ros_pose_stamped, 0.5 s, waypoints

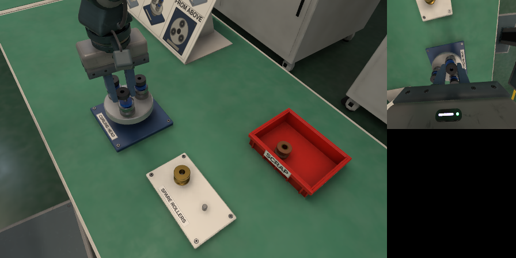R 484 -3 127, 0 0 -100, -100 0 0, 26. Base. Camera 398 -412 528, 33 51 -79, 87 -48 5
pose: {position: {x: 0.4835, y: -0.0035, z: 0.1271}, orientation: {x: 0.708, y: -0.706, z: 0.002, w: 0.001}}
gripper: {position: 0.0264}
base: {forward: 0.0000, left: 0.0000, turn_left: 0.000}

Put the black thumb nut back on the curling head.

pose: {position: {x: 0.4861, y: -0.0005, z: 0.1228}, orientation: {x: 0.708, y: -0.706, z: 0.003, w: -0.001}}
gripper: {position: 0.0178}
base: {forward: 0.0001, left: 0.0000, turn_left: 0.000}
